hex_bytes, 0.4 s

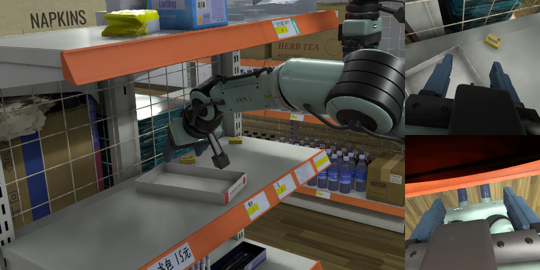R 325 196 1010, 0 100 0, 61 0 79, 94. L -58 334 985, -30 67 68, 91 -1 42, 61. Camera 395, -1 29 96, 100 5 0

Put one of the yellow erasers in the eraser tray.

8008008008008008000009298E59E659283BA4259A
